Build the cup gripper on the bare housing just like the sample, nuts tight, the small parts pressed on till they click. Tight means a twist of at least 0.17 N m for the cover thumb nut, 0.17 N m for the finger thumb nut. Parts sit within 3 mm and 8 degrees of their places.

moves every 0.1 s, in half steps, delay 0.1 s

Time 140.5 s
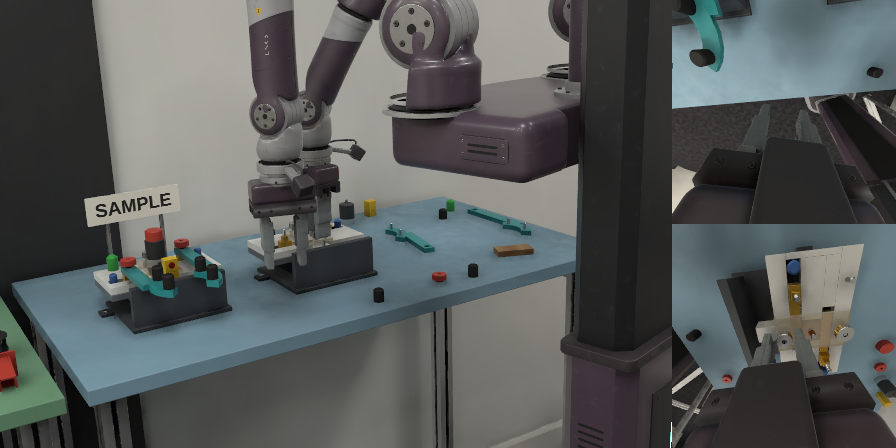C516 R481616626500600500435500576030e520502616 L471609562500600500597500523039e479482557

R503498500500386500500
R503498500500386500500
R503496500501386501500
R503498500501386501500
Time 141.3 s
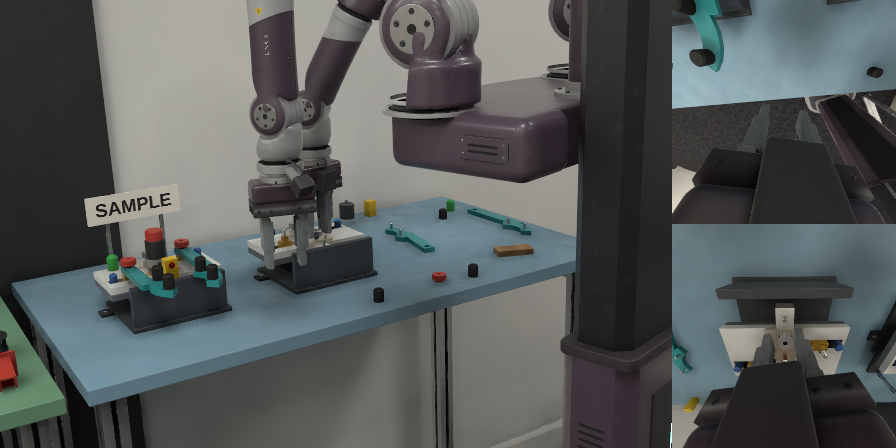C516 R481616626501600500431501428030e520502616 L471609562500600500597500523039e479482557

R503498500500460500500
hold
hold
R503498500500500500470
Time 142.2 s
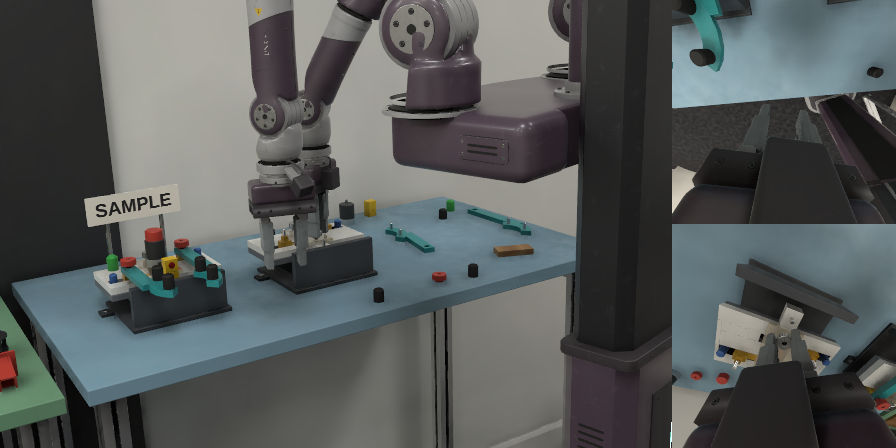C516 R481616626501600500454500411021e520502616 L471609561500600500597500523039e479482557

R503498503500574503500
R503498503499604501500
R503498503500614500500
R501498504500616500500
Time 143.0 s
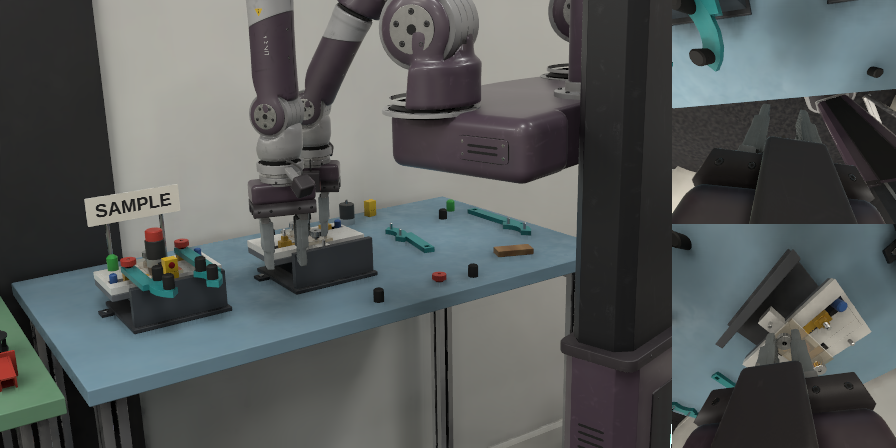C516 R480616626500600499404500529021e520502616 L471609561500600500597500523039e479482557

R504500504500614500500
R504500504500616500500
R506500503500616500500
R506500503499616501500
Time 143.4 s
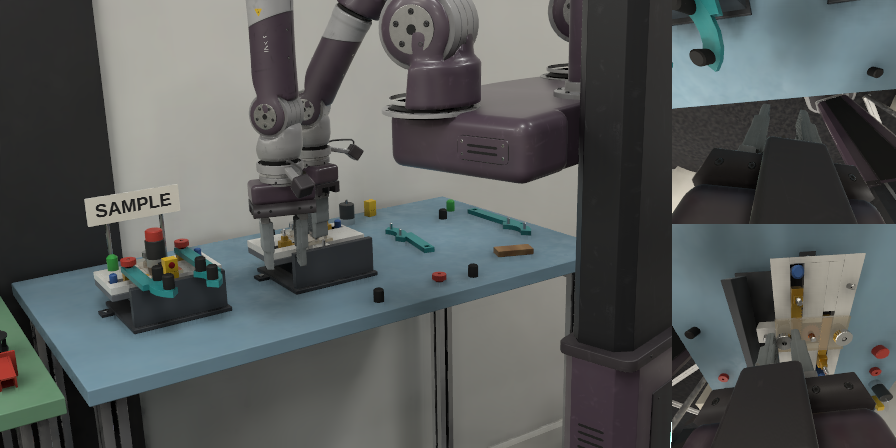C516 R480616626500600500447500585021e520502616 L471609561500600500597500523039e479482557

R506500503499614501500
R506500503499616499500
R507500501499614499500
R507500501499616501500
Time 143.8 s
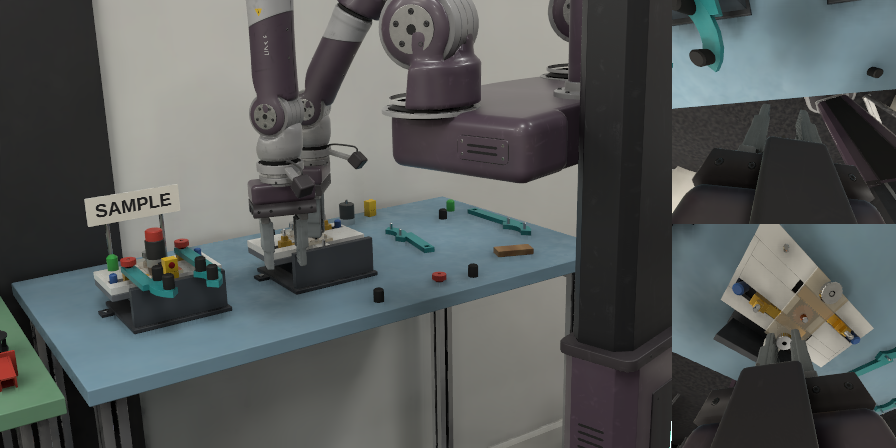C516 R480616626500600500527500596021e520502616 L471609562500600500597500523039e479482557

R506500500499616501500
R506500500497616500500
R506500500497616500500
R506500500499616501500
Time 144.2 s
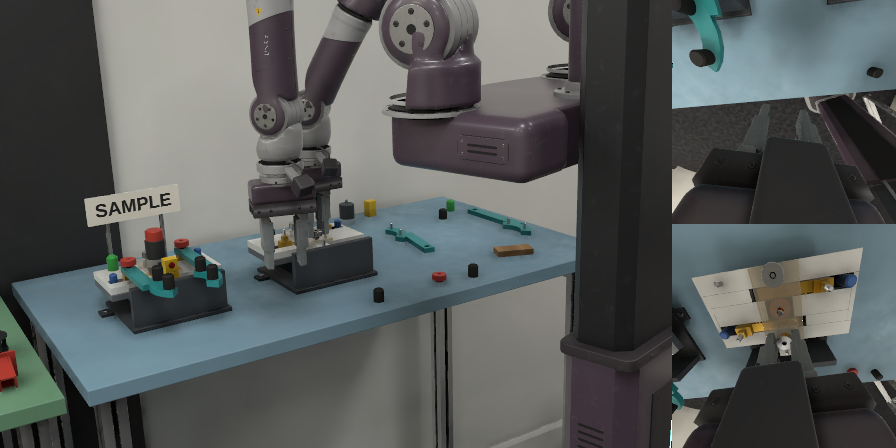C516 R480616626500600500590500544021e520502616 L471609562500600500597500523039e479482557

R504500499499614501500
R503500500499614501500
R503500500499614501500
R503500500499614501500
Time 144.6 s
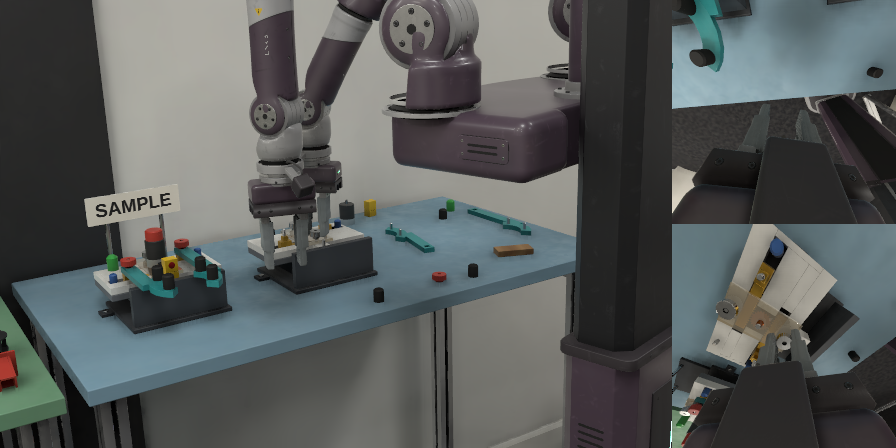C516 R480616626500600500593500463021e520502616 L471609562500600500597500523039e479482557

R503500500499614501500
R503500500499612501500
R501500501499612501500
R501500501500584500500
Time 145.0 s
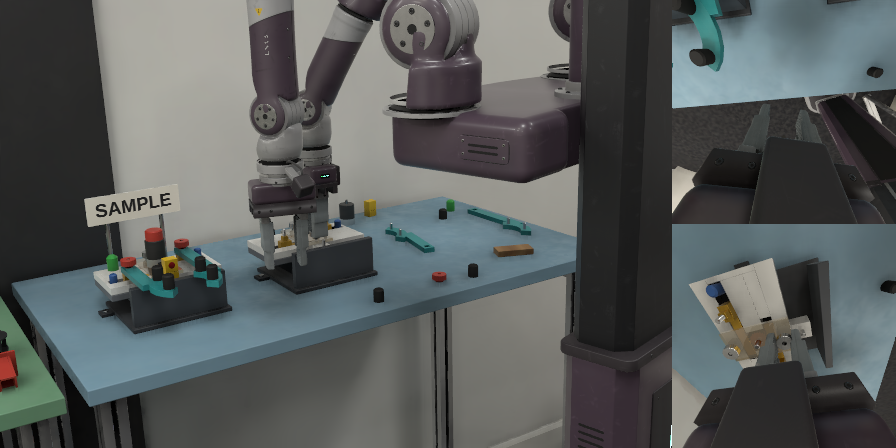C516 R481616626500600500535500406021e520502616 L471609561500600500597500523039e479482557

R501500501500540500500
hold
hold
R503498500500500500500
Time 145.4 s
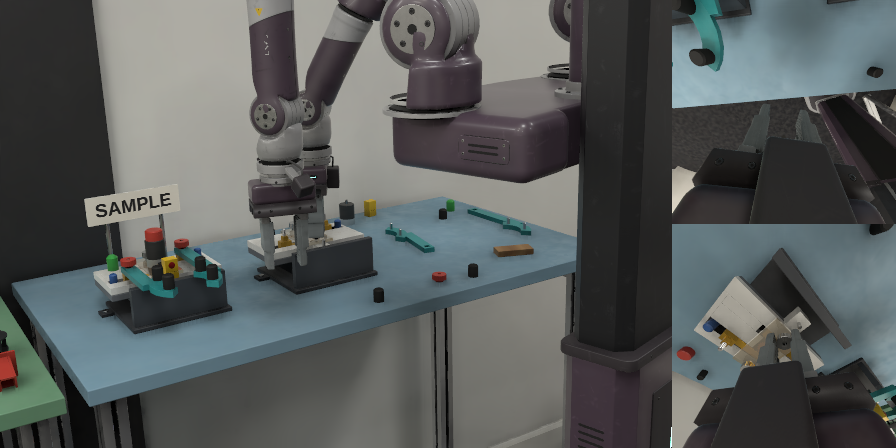C516 R481616626500600500497500400021e520502616 L471609561500600500597500523039e479482557

hold
hold
hold
R503498500500500500515
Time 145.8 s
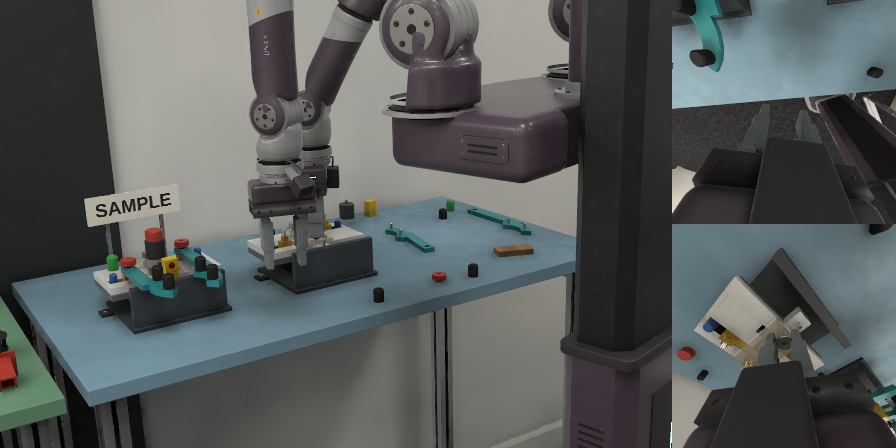C516 R481616626500600500497500400021e520502616 L471609562500600500597500523039e479482557

R503498500500500500509
R501498501500494500500
R501498501501458501500
R501500501501416501500
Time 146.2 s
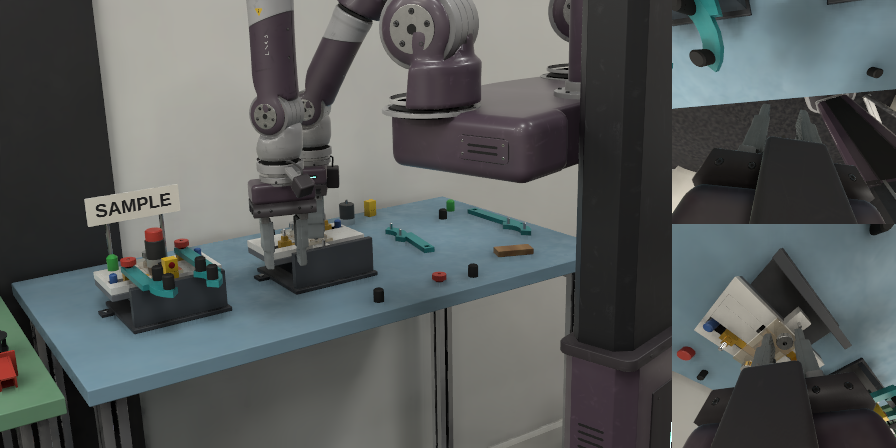C516 R481616626500600500498500400030e520502616 L471609562500600500597500523039e479482557

R503500500500390500500
R501498501500386500500
R501498501501386501500
R503498500501386501500
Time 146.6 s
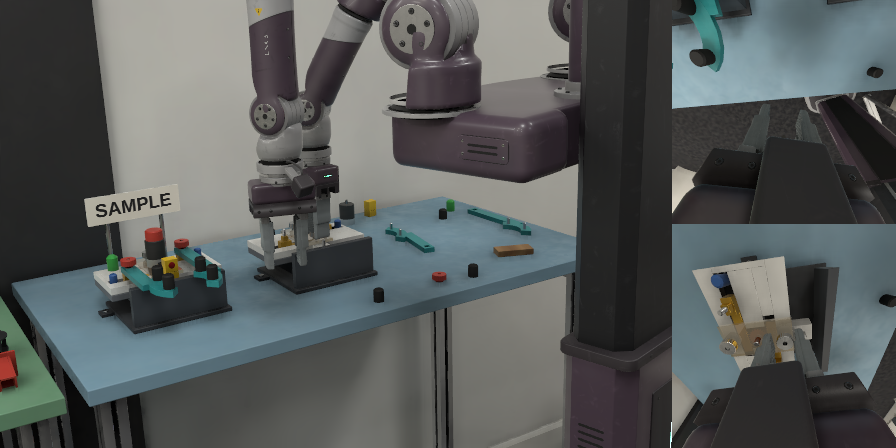C516 R480616626500600500564500423030e520502617 L471609562500600500597500523039e479482557

R504498499501386499500
R501496499501386499500
R501498499501386499500
R503498500500386500500
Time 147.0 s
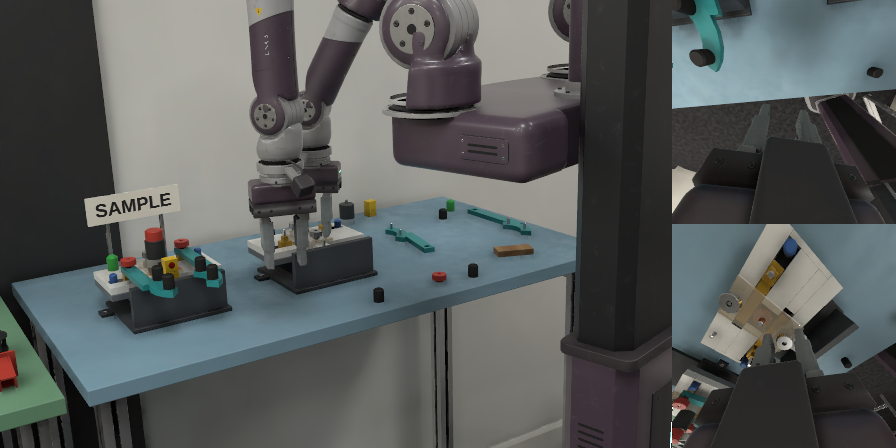C516 R480616626500600500600500495030e520502616 L471609562500600500597500523039e479482557

R504498501500386500500
R503498500501388499500
R503498500503386500500
R503498500501386501500
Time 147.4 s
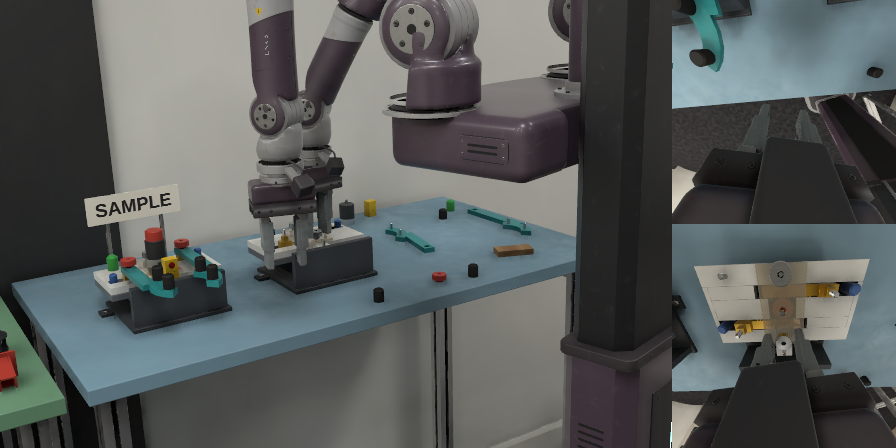C516 R480616626500600500571500570030e520502616 L471609562500600500597500523039e479482557

R503498500500388500500
R503498500501388499500
R503498500503386500500
R503498500503384500500
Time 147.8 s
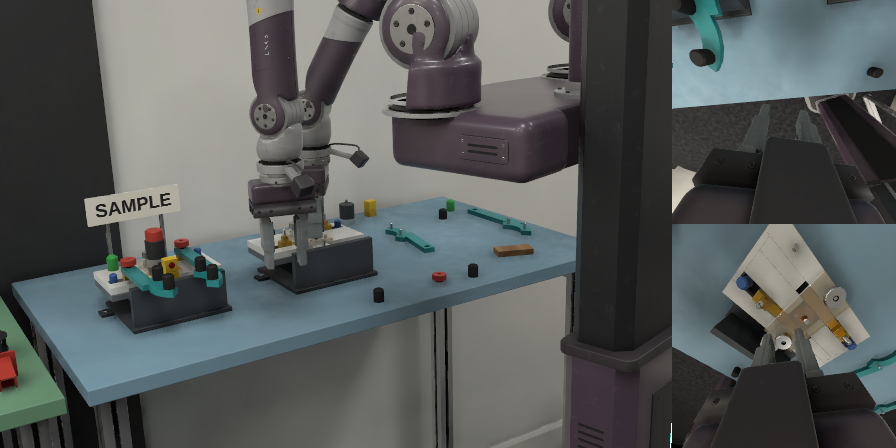C516 R480616626500600500496500600030e520502616 L471609562500600500597500523039e479482557

R503498500501388499500
R503498500501386499500
R503498500500386500500
R503498500501386501500
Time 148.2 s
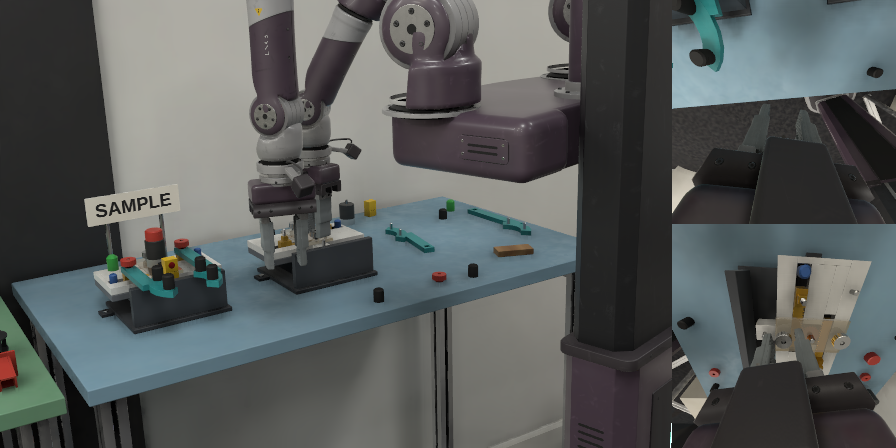C516 R480616626500600500423500564030e520502616 L471609562500600500597500523039e479482557

R503498500501386501500
R503498500501388499500
R503498500501388499500
R503498500501386501500
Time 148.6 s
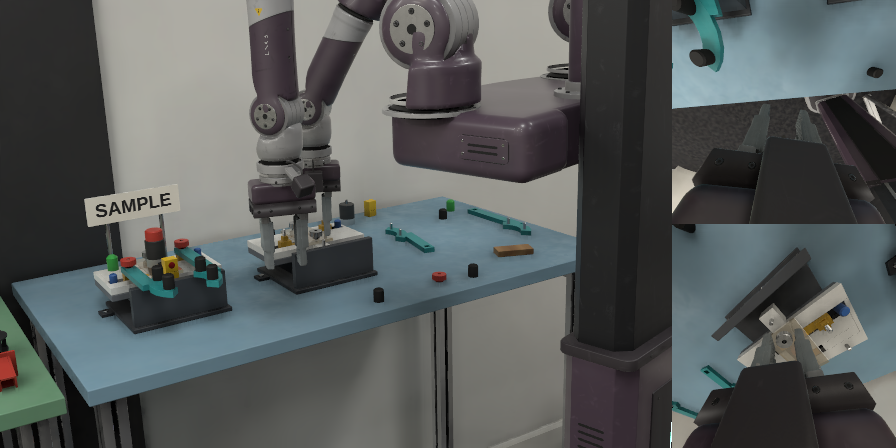C516 R480616626500600500401500486030e520502616 L471609562500600500597500523039e479482557

R503498500501386501500
R503498500501392499500
R503498500500428500500
hold
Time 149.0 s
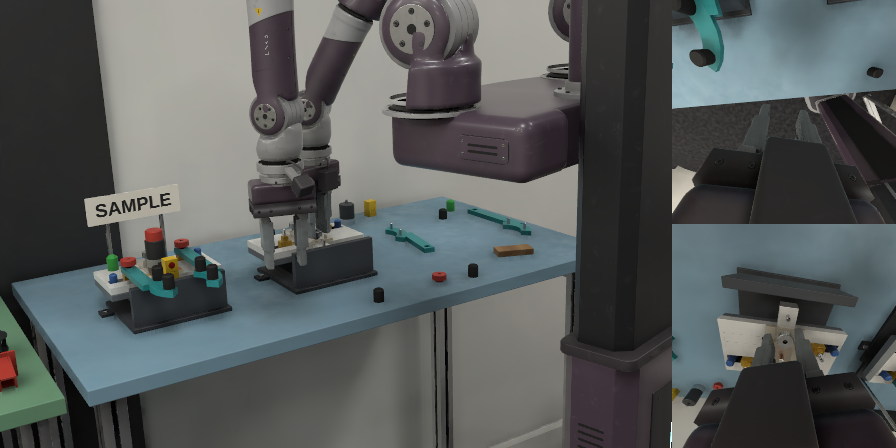C516 R480616626500600500448500414030e520502616 L471609562500600500597500523039e479482557

hold
R503498500500500500500
hold
R501498499500500500470
hold
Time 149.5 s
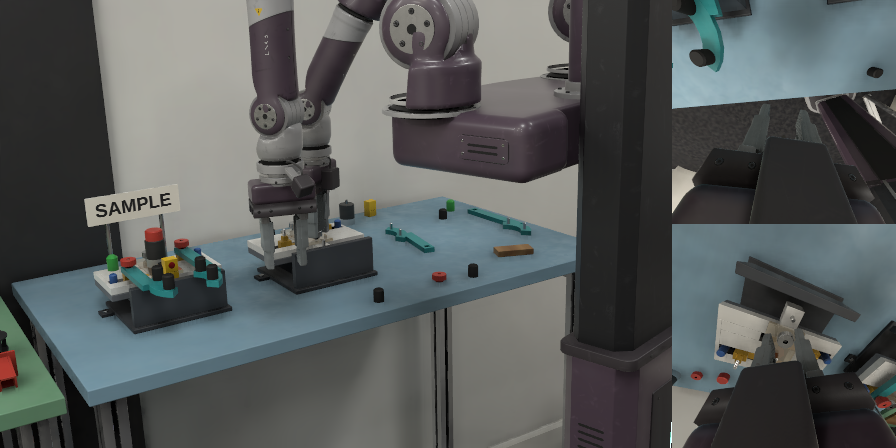C516 R480616626500600500453500412030e520502616 L471609562500600500597500523039e479482557

hold
hold
R503498503501506501500
R504498501500542500500
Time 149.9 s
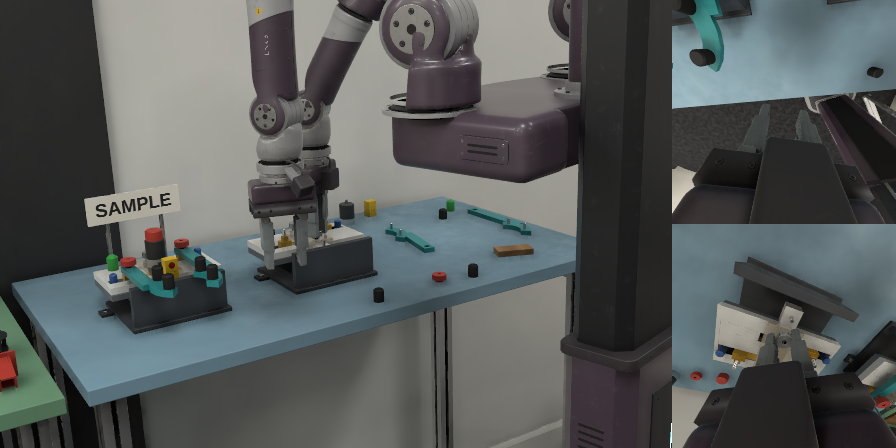C516 R480616626500600500452500412021e520502616 L471609561500600500597500523039e479482557

R504498501500586500500
R503498500500610500500
R503498500499614501500
R503498500499614501500
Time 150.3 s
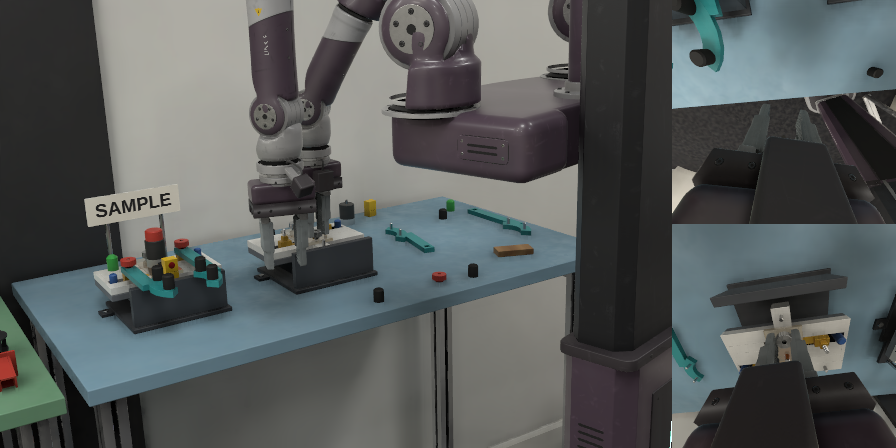C516 R480616626500600500411500455021e520502616 L471609562500600500597500523039e479482557

R501498499499614501500
R501498499499614501500
R501498499499612501500
R501498499499614501500
